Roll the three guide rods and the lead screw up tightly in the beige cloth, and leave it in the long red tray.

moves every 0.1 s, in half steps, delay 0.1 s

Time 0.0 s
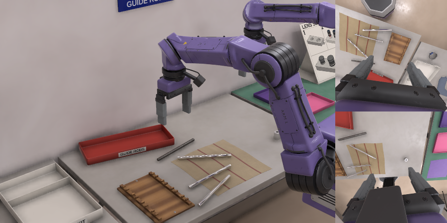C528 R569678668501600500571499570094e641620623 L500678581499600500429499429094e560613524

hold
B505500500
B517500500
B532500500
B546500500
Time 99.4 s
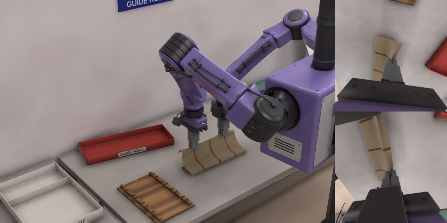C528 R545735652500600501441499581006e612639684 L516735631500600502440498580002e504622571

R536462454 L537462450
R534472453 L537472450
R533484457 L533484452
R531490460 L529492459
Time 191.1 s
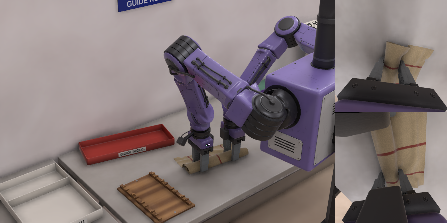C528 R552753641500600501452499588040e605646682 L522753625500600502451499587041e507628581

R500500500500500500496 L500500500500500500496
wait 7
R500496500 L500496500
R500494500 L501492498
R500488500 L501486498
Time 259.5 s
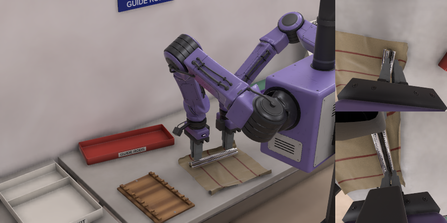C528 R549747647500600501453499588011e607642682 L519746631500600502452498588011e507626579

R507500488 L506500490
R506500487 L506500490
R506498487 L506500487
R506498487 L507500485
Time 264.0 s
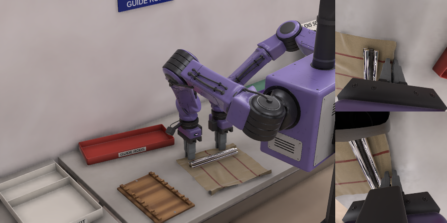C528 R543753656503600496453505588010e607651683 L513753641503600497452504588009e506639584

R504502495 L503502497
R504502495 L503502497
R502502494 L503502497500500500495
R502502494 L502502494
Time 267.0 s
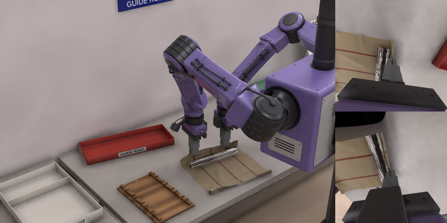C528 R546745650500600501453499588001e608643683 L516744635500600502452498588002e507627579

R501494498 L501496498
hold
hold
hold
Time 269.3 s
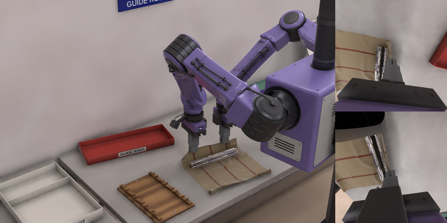C528 R546743651500600501453499588001e609641683 L516742636500600502452498588002e507626579

hold
hold
hold
hold
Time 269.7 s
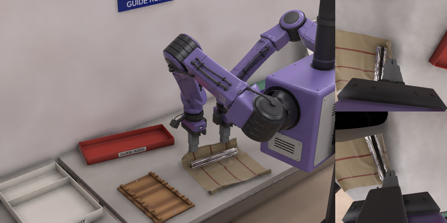C528 R546743651500600501453499588001e609641683 L516742636500600502452498588002e507626579

hold
R500498500
R502496501 L500496500
R502494501 L500494500
R502492501 L500492500
R500492500
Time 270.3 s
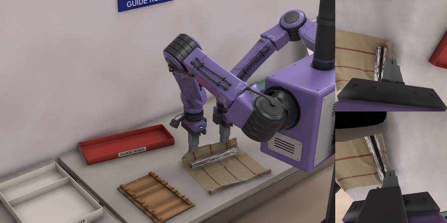C528 R546742651500600501453499588001e609640683 L516741636500600502452498588002e507626578

R500490500 L498494499
R500492500 L498494499
R500492500 L498492499
R502494501e505504504
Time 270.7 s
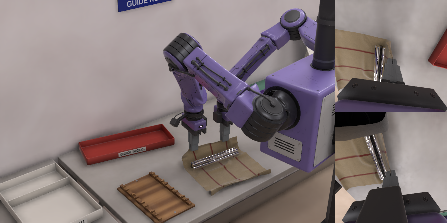C528 R546741651500600501453499588001e609640683 L516740636500600502452498588002e507625578

R502494501 L500494500
R503496500
R500496500500500500500
R500498500
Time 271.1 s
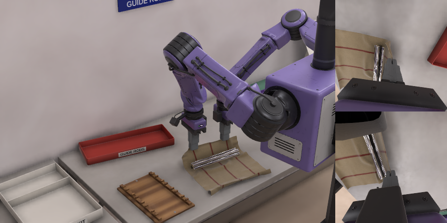C528 R546740652500600501453499588001e610640684 L516739636500600502452498588002e507625578

R500498500
hold
hold
hold
hold
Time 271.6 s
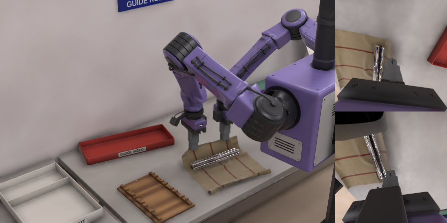C528 R546740651500600501453499588001e610640684 L516739636500600502452498588002e507625578

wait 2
R500498503 L499498502
R498498506 L497498503
R496498507 L496498505
R495498506 L495498506
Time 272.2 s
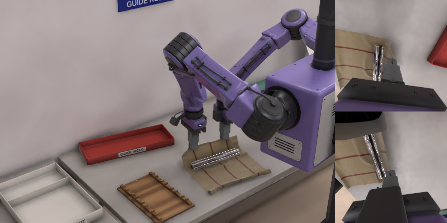C528 R546740652500600501453499588001e610640684 L516739637500600502452498588002e507625578

R495498506 L495498509
R496498507 L495498509
R497498510 L496498507
R498498509 L498498506
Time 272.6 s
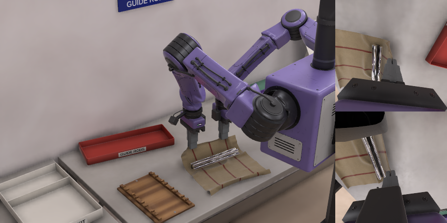C528 R545739653500600501453499588001e610640684 L515739638500600502452498588002e507625578

R498498506
L497498503
hold
hold
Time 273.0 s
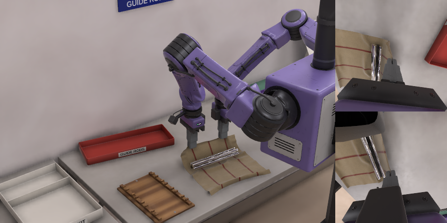C528 R545739654500600501453499588001e610640684 L515739639500600502452498588002e507626578

L500498500
hold
hold
R502498501
R500496503 L499498502
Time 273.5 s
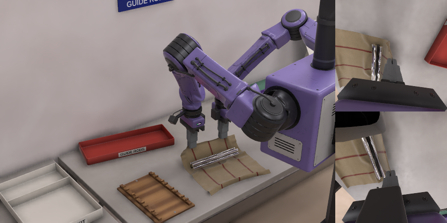C528 R545739654500600501453499588001e610640684 L515739639500600502452498588002e507626578

L499496502
R499494504 L497494503
R499494504 L497492503
R499492504 L496492505
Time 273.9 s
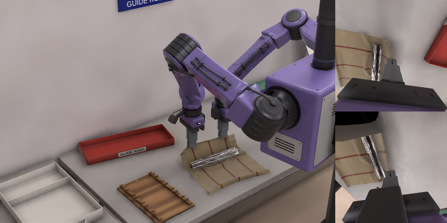C528 R544739655500600501453499588001e610640684 L515738639500600502452498588002e507625578

R499494504 L496492505
R498494506 L498492506
R498494506
R499494504 L497494503
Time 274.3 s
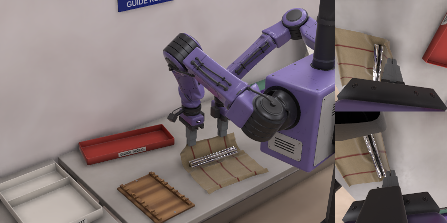C528 R544738655500600501453499588001e611639684 L514737640500600502452498588002e507625578

R497494503
R499494502 L499494502
R499496502 L499496502
hold
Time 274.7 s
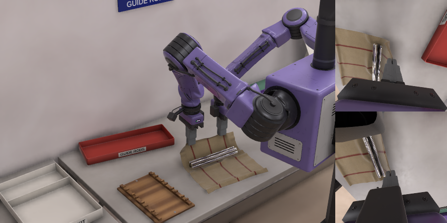C528 R544737656500600501453499588001e611639684 L514736640500600502452498588002e507625578

hold
hold
hold
hold
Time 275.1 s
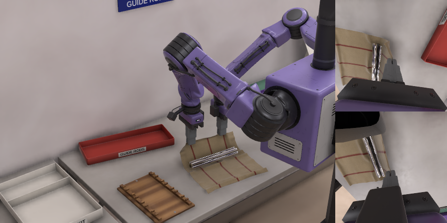C528 R544737656500600501453499588001e611639684 L514736640500600502452498588002e507625578

R500508503 L500508500
R499514504500498500500 L500514500500498500500
R500514503 L501512498
R501506496 L502504494
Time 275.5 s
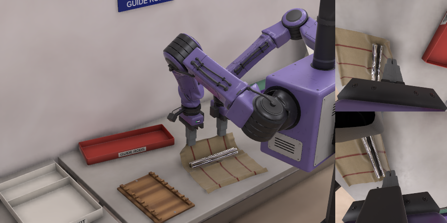C528 R543738656500600501453499588001e610640684 L514738640500600502452498588002e507626579

R506498487 L507498488
R511494481 L510494482
R515492476e504494501 L513492475
R518492473 L515492470e496484483
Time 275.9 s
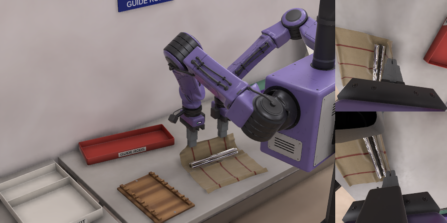C528 R545738654500600501452499588001e610639683 L515738638500600502451498587002e507624578

R519494469 L517494467
R518498466 L518498466
R520502464503500500500 L520504464502500501500
R520508464506500502500 L520508464506500502500
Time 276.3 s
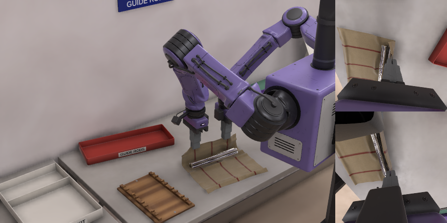C528 R548738648500600501452499588001e610637683 L518737632500600502451498587002e507621575

R518512466509500505500 L520514464509500505500
R517516467509500505500 L517518464509500505500
R517520470509500505500e482496487 L514522468509500505500
R516524474509500505500e481504489 L512526473509500505500
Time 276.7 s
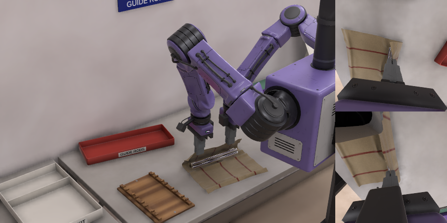C528 R551740643497600506452494588001e608636681 L521739627498600507451493587002e509618575

R512526479509500505500 L511528478510500506500
R510526482509500505500 L509528484508500506500
R507524488509500505500 L507524488508500506500
R505520491509500505500 L504520493509500505500
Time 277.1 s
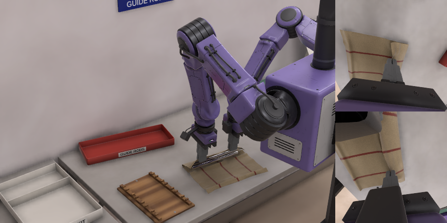C528 R553745639494599511453487587001e603636678 L523745623494599513452486586002e518615582

R504516495509500505500 L502516494509500505500e569492540
R501514498507500504500 L501514496507500504500e566496537
R503512500 L501512496e548500527
R500510500 L501510498e526504516
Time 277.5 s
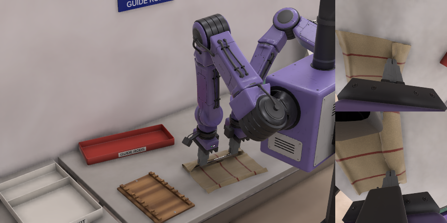C528 R553747639492598516453482586001e601637676 L523747622492598517452481586002e529614588

Le508504506
hold
hold
hold
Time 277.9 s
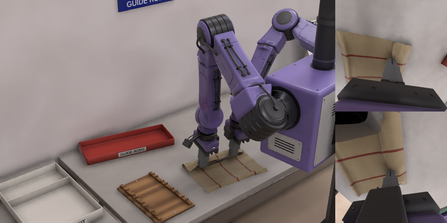C528 R553748639492598516453482586001e600638676 L523748622492598517452481586002e530614589

hold
R503500497500500500514 L500500497500500500514e498500499
R504502495500500500507 L500500494500500500507e498500499
Le498498499
R501500496 L501500496e498500499
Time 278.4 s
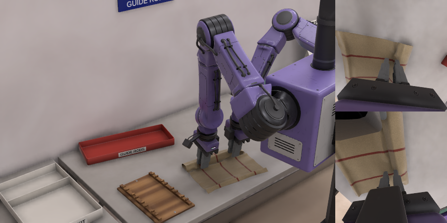C528 R553748638492598516453482586007e600638676 L523748622492598517452481586007e530614588

R502496494 L504496495e492496494
R506492490 L506492490e485492487
R510488482498500499500 L510488482498500499500e481488482
R515488473 L512488473e478488479
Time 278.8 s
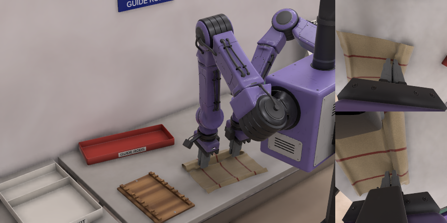C528 R554748637492598516453482586007e600637676 L524748621492598517452481586007e529614588

R518488466497500497500 L516490466496500499500e474490475
R522488461496500499504 L518490463496500499504e478490476
R523490457494500498500 L520492457494500498500
R526492454494500498505 L523496454495502496505
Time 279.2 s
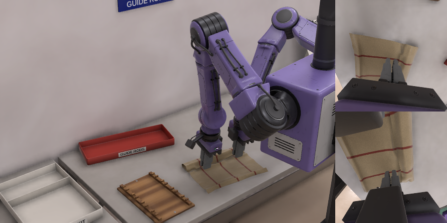C528 R557746631493599514453484587011e599635675 L527746615493599515452483586011e524611583

R530496452 L523498451
R531498450497502497505e485502487 L524500450497500497506
R531502450495502496500 L523500448494500498500
R527506452495500496505 L523504451494500498504
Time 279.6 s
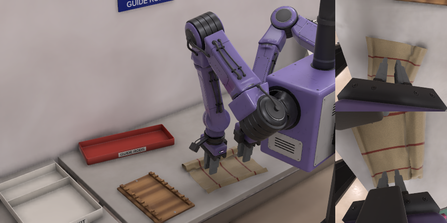C528 R561745624494599512453487587021e597634673 L530745608494599513452486587022e521611580

R526510457494500498500 L523508454494502498500
R525512458 L522512458
R520516464496502499500 L518518463497500497500
R516518472497500497500 L515520470497500497500
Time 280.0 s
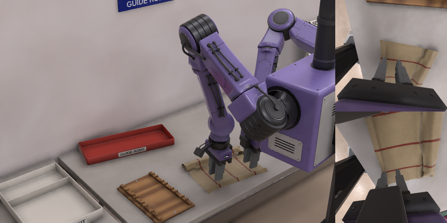C528 R566746617495599509453490588026e594636670 L534746600496599510453489587026e516612578

R510520482497500497500 L510522479
R505518491497500497505 L506520490497500500505
R503512497 L504514495497500500500
R500506500500500500496
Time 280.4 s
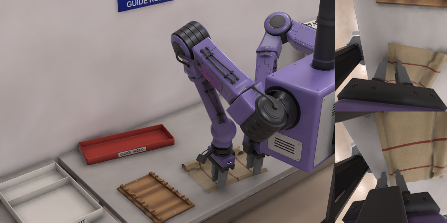C528 R568749613497600507453492588031e592638668 L536750596497600509453491588028e512617577

L500502500500500500497
R500500500500500500500
hold
hold
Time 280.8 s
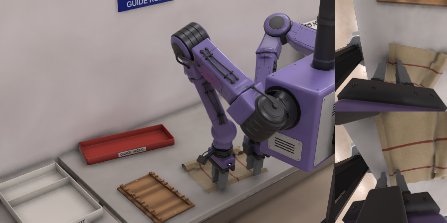C528 R568750612497600507453492588027e592639668 L536751596496600508452491587028e512618578

hold
R500506503 L500502500498500499500
R500512503498500499503e502514507 L499506502
R499516502e502518510 L497510503498500499503
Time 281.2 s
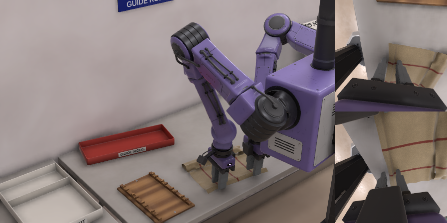C528 R568751613497600507453493588030e592640669 L536751596497600508452492588028e512618578

R499514502497500500495e502518507 L499512504498500499500
R500512500 L500510503498500499496
R500508500498500499497 L500508500498500499491
R499506502 L500506500
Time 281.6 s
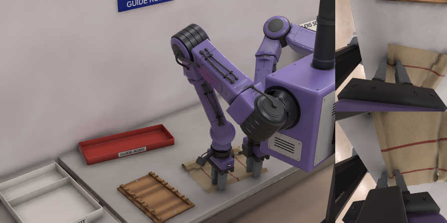C528 R568753613497600506453494588022e592642670 L536753596498600507452493588022e512619580

R497502503500500500496 L497504503500500500496
R496502505 L497502503
R495502506500500500496 L495502509500500500496
R495502506500500500500
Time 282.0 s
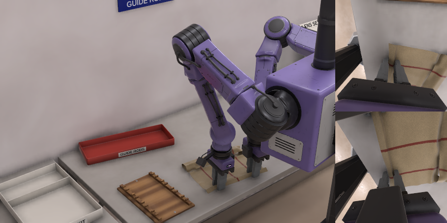C528 R568753613498600505453494588015e592642670 L536753596498600507452493588015e513619580

R494502508500500500496 L496502507500500500496
L495502509
R495502506500500500497 L496500507500500500497
R498502506 L495500509
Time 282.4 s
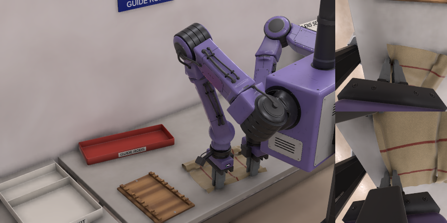C528 R567753614498600505453494588007e592642670 L535753597497600506452493588006e514619581

R496502507500500500497 L498500506500500500497
L496502505
R498502506 L497500503
R498502506 L497500503
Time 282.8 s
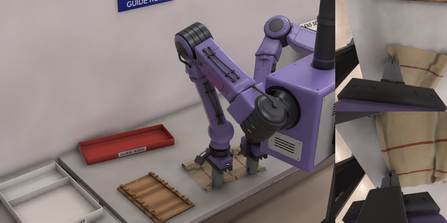C528 R567753615498600505453494588006e593642670 L535753598498600506452493588002e514619581

R498502509 L496502505
hold
hold
hold
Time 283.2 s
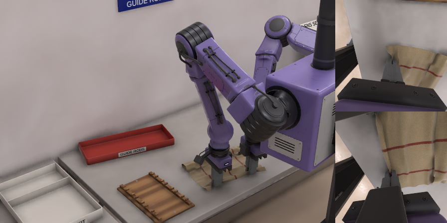C528 R566753616498600505453494588006e593642671 L534753599497600506452493588002e515618582

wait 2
L500500500
R499498502 L500498500
R499494502498500499500 L502494501498500499500
R499486502496500499500 L502486501497500497500
R499480502 L500480500494500498500
R500474503494500498500 L497474500493500496500e556462511
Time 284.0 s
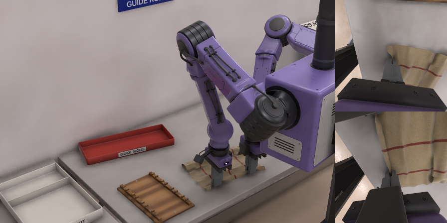C528 R566752616498600504453496588006e594641672 L534752599498600505452494588002e519615583

R500474503493500496500 L497474503e552466507
R500480503 L498480506497500497500e531476500
R499490502 Le516488500
hold
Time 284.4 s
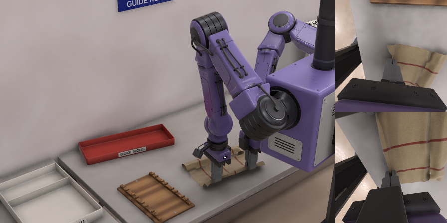C528 R566748617500600501453499588006e597639674 L534748599500600503452498588002e525611584

hold
hold
hold
R500490500 L502492501
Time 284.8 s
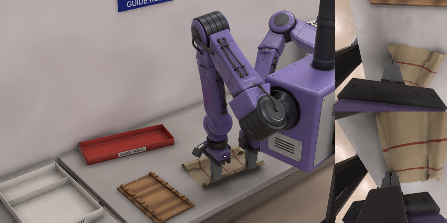C528 R566748617500600500453500588006e597639674 L534748600500600502452498588002e526611584

R500480503 L499484504
R496468507 L496472507
R494464510e518480507 L494466508
R490458515e524478512 L491458514
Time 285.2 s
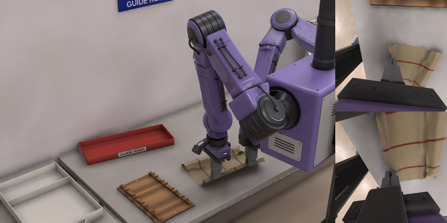C528 R566744617500600500453499588006e598637674 L533745600500600502452498588002e523610580

R488454521e528476513 L489454519
R484450528500498500500e532474514 L485452527
R482450534e536476517 L483452533
R478450542 L478450542
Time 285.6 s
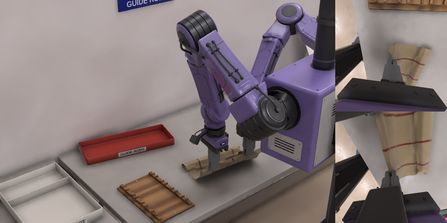C528 R563735622500600500453499588006e605631677 L531736605500600502452498588002e514607569

R476452547 L476450547
R472454555 L472454555
R469460558 L469462558500498500500
R464466564e531498516 L466470563
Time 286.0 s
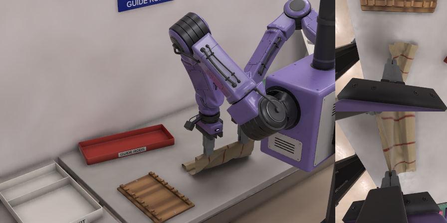C528 R559728629500600500453500588006e610629679 L527728612500600502452498588002e511607564

R463476568e526508516 L465476567
R461488571e520516517 L464486571
R461500574e511520515 L464496574
R461512574e505524512 L464508574498500499500
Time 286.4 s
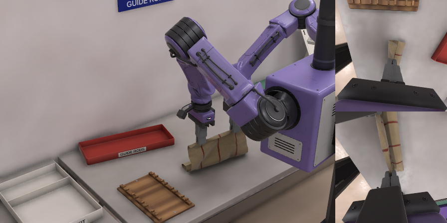C528 R552724642500600500452500588006e615630683 L520725625500600502451498587002e508611566

R461520571498500499500e501528511 L462518573
R464528564497498497500e497536510 L463528566497498497500
R468534559495498496500e492542509 L464536558494498498500
R475540552493498496500 L472540549493500496500
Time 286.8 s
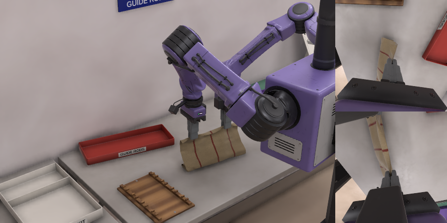C528 R546728654501600498452502588006e614636685 L514729637501600500451501587002e506620573

R480544546493500496500 L477542543493500496500
R482548537493500496500 L482544534493500496500
R484550528493500496500 L484546528493500496500
R485548521493500496500 L486548522494500495500
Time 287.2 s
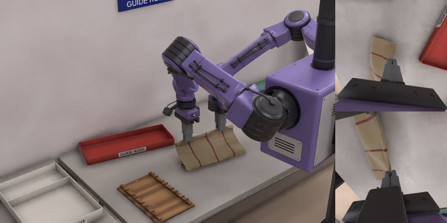C528 R543735660504600494452507587006e613641685 L511735643504600495451506587002e506628579

R489546517494500498500 L489548519495500496500
R491544514494500498500 L493544515495498496500
R495542509 L497540510496498499500
R496538505497500497500e490532497 L499536507496500499500
